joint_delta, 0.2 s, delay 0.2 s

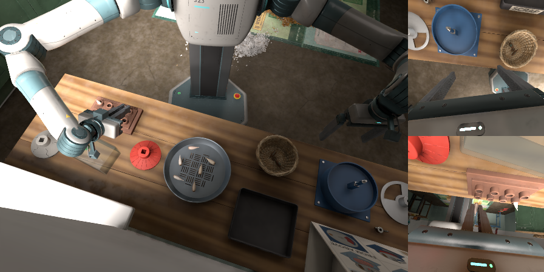R joints 88 56 -99 97 -47 107 -119, 412 -318 83, -76 23 -60, -29 -96 -1, 11. L joints 72 65 -50 110 91 -115 43, 521 432 159, 0 0 -100, 0 -100 0, 128. Torso joints 604. Base. Camera 847 -25 851, -40 1 -91, -4 100 2

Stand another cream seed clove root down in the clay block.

R479483493470511524478497 B500500500
